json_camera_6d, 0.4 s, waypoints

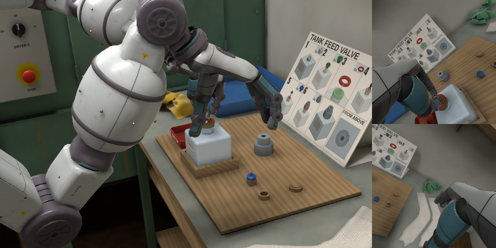R 87 -2 945, 8 90 43, 98 -15 13, 119, tips 21 -13 152, 30 130 154, 6 130 155. L 56 -40 1361, 3 83 56, -94 22 -26, 2, tips 21 -42 153, 24 -74 155, 9 -56 79. Base. Camera 732, -7 -90 -43
{"right": {"position": [0.087, -0.002, 0.945], "rotation": [-0.181, -0.406, 0.896, 0.980, -0.149, 0.131], "gripper": 0.119, "thumb": [0.021, -0.013, 0.152], "index": [0.030, 0.130, 0.154], "middle": [0.006, 0.130, 0.155]}, "left": {"position": [0.056, -0.040, 1.361], "rotation": [0.340, 0.520, -0.783, -0.940, 0.216, -0.265], "gripper": 0.002, "thumb": [0.021, -0.042, 0.153], "index": [0.024, -0.074, 0.155], "middle": [0.009, -0.056, 0.079]}, "base": [0.000, 0.000, 0.000]}

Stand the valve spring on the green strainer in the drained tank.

{"right": {"position": [0.087, -0.002, 0.945], "rotation": [-0.182, -0.406, 0.896, 0.980, -0.152, 0.130], "gripper": 0.119, "thumb": [0.021, -0.013, 0.152], "index": [0.030, 0.130, 0.154], "middle": [0.006, 0.130, 0.155]}, "left": {"position": [0.054, -0.033, 1.371], "rotation": [0.333, 0.389, -0.859, -0.939, 0.216, -0.266], "gripper": 0.000, "thumb": [0.022, -0.051, 0.151], "index": [0.025, -0.066, 0.152], "middle": [0.009, -0.056, 0.079]}, "base": [0.000, 0.000, 0.000]}
